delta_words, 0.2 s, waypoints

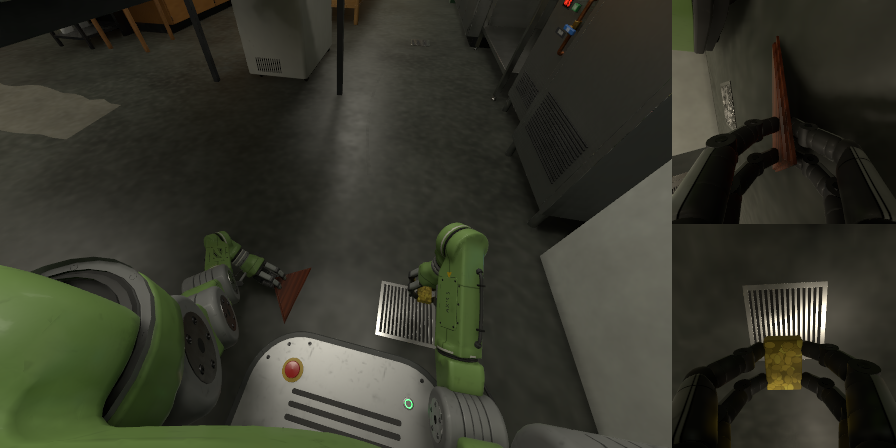R 258 665 263, 0 100 0, -97 0 25, 32, tips 18 -24 146, 18 24 146, -18 24 145, -18 -24 145. L -208 828 363, 76 58 -29, -54 81 21, 3, tips 18 9 146, 18 -10 146, -18 -10 146, -18 9 146. Base. Camera 870, 0 79 61, 100 0 0

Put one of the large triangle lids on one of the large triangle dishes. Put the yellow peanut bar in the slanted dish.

R down 1 tipaway 0 close 15t500516495i502474490m502474489r502528488 L right 4 up 6 near 1 tipaway 1 tipleft 3 close 3t500469479i500543467m500542468r500459468 B500500500
